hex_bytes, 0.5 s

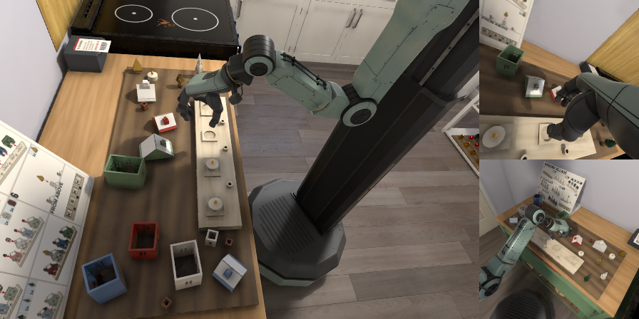R -27 571 589, 0 100 -1, -94 0 35, 55, tips 19 19 149, 31 93 150, 8 93 150, -13 49 80. Base. Camera 695, 12 78 61, 99 -15 0

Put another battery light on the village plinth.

5B6A3A8057F67F8B6886B800800800800800800800800800800800800800800800
